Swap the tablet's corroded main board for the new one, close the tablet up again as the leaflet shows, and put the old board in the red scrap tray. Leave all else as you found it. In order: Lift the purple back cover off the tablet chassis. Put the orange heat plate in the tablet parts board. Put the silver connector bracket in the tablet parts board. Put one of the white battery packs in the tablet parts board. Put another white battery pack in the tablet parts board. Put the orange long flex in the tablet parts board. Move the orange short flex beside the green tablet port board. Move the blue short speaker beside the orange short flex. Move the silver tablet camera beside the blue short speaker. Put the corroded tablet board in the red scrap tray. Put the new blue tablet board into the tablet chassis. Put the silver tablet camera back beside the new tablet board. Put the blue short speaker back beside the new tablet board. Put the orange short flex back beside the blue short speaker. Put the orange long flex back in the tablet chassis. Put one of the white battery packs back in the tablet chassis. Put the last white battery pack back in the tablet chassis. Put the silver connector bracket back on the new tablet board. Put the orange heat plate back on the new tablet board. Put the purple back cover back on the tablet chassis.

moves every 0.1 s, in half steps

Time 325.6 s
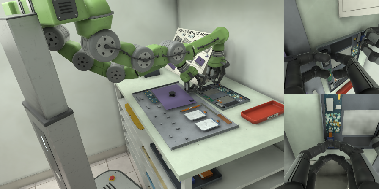C527 R589626521498600509407502464001t519491647i518508647m482505645r482495645e525564475 L564630506553585499583448518000t501501646i518489608m482489608r482511609e455591507

R509492471
R511494460 Lt503493499
R511494454
R511496449
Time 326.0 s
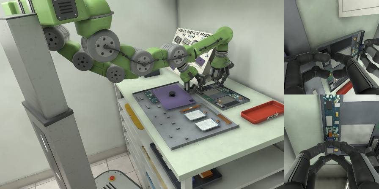C527 R591624512498600510407502464001t519491647i518508647m482505645r482495645e525566471 L564630506553585499583448518000t500500647i518489608m482489608r482511609e455591507

R511496447
R506498447
R500498447
R489500446
